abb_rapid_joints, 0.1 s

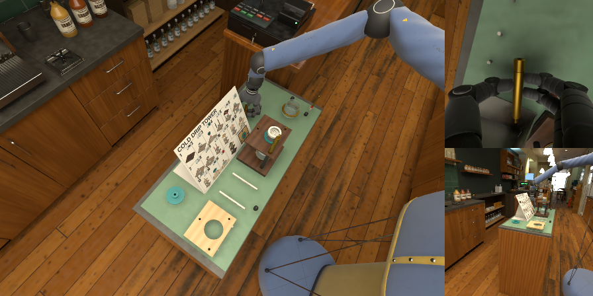R joints 86 39 -123 75 -54 6 -74, 847 -405 882, 1 1 -100, -92 -38 -1, 14, tips 0 -20 158, 15 17 160, -15 17 160. Torso joints 928. Base. Camera 583 354 1910, 21 -43 -88, -83 -56 8
MoveAbsJ [86.4,39.2,-123.1,75.2,-54.4,5.5,-73.8], vmax, fine, tool0;
g_MoveTo 14.4;
Set_thumb [0.0,-20.0,158.2];
Set_index [15.2,16.7,159.7];
Set_middle [-15.2,17.0,160.2];
Set_torso [927.8];
Set_base [0.0,0.0,0.0];

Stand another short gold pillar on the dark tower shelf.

MoveAbsJ [86.7,39.6,-123.1,75.4,-54.5,5.6,-74.0], vmax, fine, tool0;
g_MoveTo 0.5;
Set_thumb [0.0,-17.2,156.6];
Set_index [15.2,13.5,158.6];
Set_middle [-15.2,14.1,158.9];
